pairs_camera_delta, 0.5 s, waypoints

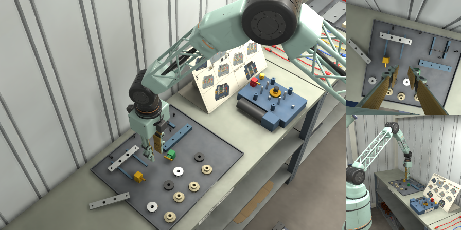R -69 135 1483, 4 65 76, 61 -62 49, 36. Base. Camera 2099, -3 -65 -76

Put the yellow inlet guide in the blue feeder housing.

position x=-61 y=+55 z=-22 rotation rx=-0.3 ry=-1.5 rz=-0.1 | base forward=+0 left=+0 turn_left=+0.0
